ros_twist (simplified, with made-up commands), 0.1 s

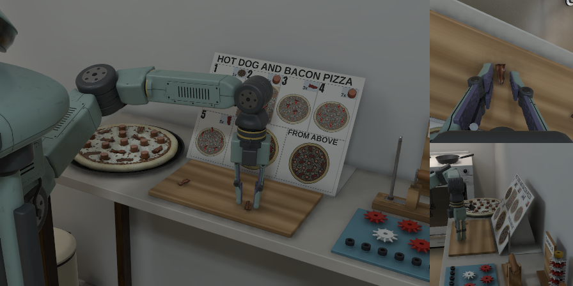R 616 -331 44, 0 0 -100, -33 94 0, 27. Camera -501 -775 711, 82 39 -41, 44 -90 3

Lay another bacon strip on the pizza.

twist: {linear: {x: 0.003, y: -0.004, z: -0.025}, angular: {x: 0.00, y: 0.00, z: 0.00}}
gripper: {position: 0.010}
